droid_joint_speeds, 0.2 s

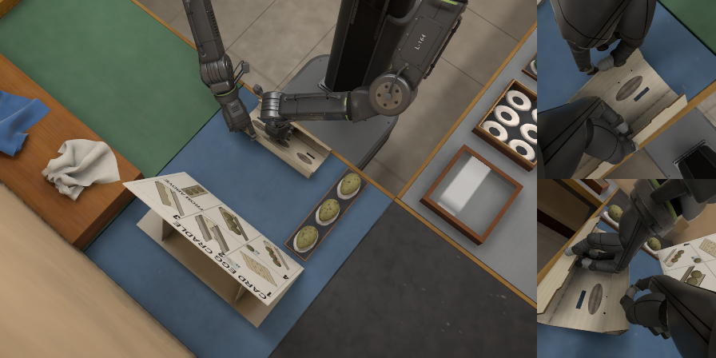R joints 55 27 -106 72 87 -17 -30, 462 -51 34, 0 0 -100, 35 94 0, 0, tips 28 65 79, 20 86 104, 5 34 54, -8 32 49, -18 31 46. L joints 44 13 -87 66 59 -71 59, 369 20 24, -73 -3 -68, -68 -2 73, 0, tips 12 -31 104, 17 -40 105, 4 -41 104, -11 -40 101, -23 -40 91. Torso joints 912. Base. Camera 890 391 1419, -24 -20 -95, -64 77 1

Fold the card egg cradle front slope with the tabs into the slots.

[-0.05, -0.08, 0.14, -0.20, 0.27, -0.11, -0.34, 1.00, 0.000, 0.000, 0.000, 0.023, 0.025, -0.008, 0.000, 0.000, 0.000, 0.000, 0.000, 0.000, 0.000, 0.000, 0.000, 0.03, -0.10, 0.05, -0.26, 0.06, 0.03, -0.18, 1.00, 0.000, 0.000, 0.000, 0.000, 0.000, 0.000, 0.000, 0.000, 0.000, 0.000, 0.000, 0.000, 0.000, 0.000, 0.000, 0.001, 0.000, 0.000, 0.00]
